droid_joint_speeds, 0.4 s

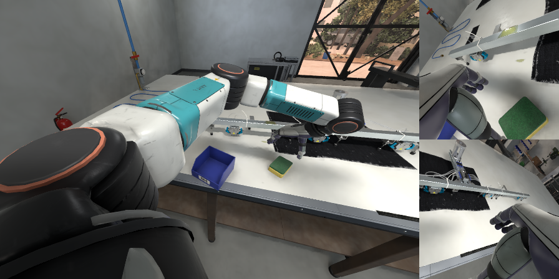R joints 114 18 -91 82 -106 81 -115, 623 9 346, 0 0 -100, 100 0 0, 93, tips 15 -10 122, 21 103 119, 4 105 123, -13 105 119, -28 101 98. L joints 96 36 -102 85 69 -108 139, 577 270 128, 0 0 -100, 4 -100 0, 93, tips 15 10 122, 21 -103 119, 4 -105 123, -13 -106 119, -28 -102 98. Torso joints 381. Camera 97 73 501, 41 67 -62, 85 -53 0

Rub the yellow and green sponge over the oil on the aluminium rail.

[0.01, 0.00, 0.00, 0.00, 0.00, 0.00, 0.00, 0.00, 0.000, 0.000, 0.000, 0.000, 0.000, 0.000, 0.000, 0.000, 0.000, 0.000, 0.000, 0.000, 0.000, 0.000, 0.000, 0.04, -0.07, -0.14, -0.10, 0.10, 0.08, 0.09, 0.00, 0.000, 0.000, 0.000, 0.000, 0.000, 0.000, 0.000, 0.000, 0.000, 0.000, 0.000, 0.000, 0.000, 0.000, 0.000, -0.003]
